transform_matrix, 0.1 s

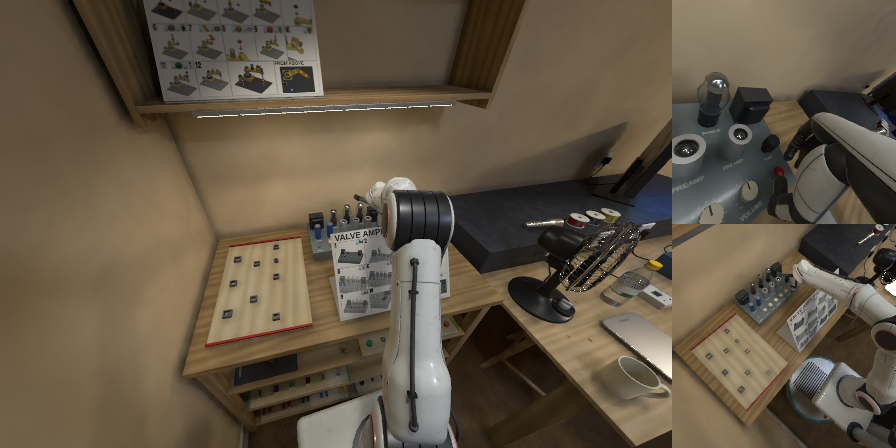R 718 -301 892, -1 0 -100, 52 -85 0, 16, tips 24 40 155, 24 93 156, 9 62 105, -14 57 93, -30 55 85. Base. Camera 26 132 1545, 77 -21 -61, -27 -96 0
matrix: 0.855 0.519 -0.010 0.718 0.519 -0.855 -0.002 -0.301 -0.009 -0.003 -1.000 0.892; gripper: 0.016; thumb: 0.024 0.040 0.155; index: 0.024 0.093 0.156; middle: 0.009 0.062 0.105; ring: -0.014 0.057 0.093; little: -0.030 0.055 0.085
base: 0.000 0.000 0.000

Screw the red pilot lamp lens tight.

matrix: 0.796 0.606 0.001 0.718 0.606 -0.796 0.004 -0.302 0.003 -0.003 -1.000 0.888; gripper: 0.017; ring: -0.015 0.057 0.093; little: -0.030 0.056 0.084
